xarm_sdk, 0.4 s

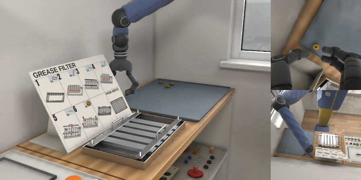R 894 -154 62, -1 1 -100, -82 -57 0, 32, tips 0 -28 158, 15 26 160, -15 27 160. Base. Camera 56 973 488, 54 -80 -28, -83 -56 -1
arm.set_servo_cartesian([894.2, -154.2, 62.3, 179.9, 0.4, -55.2])
arm.set_gripper_position(179)
arm.move_thumb(0.0, -28.2, 158.4)
arm.move_index(15.2, 26.1, 160.3)
arm.move_middle(-15.2, 26.6, 160.1)
base.move(0.0, 0.0, 0.0)

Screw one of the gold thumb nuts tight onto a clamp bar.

arm.set_servo_cartesian([895.9, -154.3, 53.4, 180.2, 0.2, -55.2])
arm.set_gripper_position(178)
arm.move_thumb(0.0, -27.9, 158.3)
arm.move_index(15.2, 25.7, 159.9)
arm.move_middle(-15.2, 26.5, 160.0)
